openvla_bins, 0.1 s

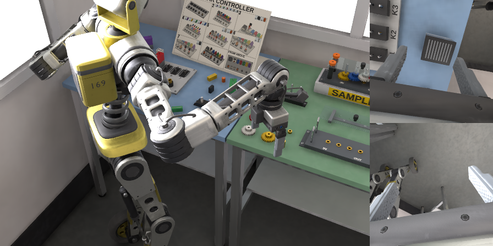R 219 40 1266, 4 75 67, 38 60 -70, 110. L -339 -238 1988, 22 79 57, -51 59 -63, 73. Base. Camera 1232, -4 -75 -67

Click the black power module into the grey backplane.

128 128 128 128 128 128 255 127 129 127 128 128 128 170 128 128 128
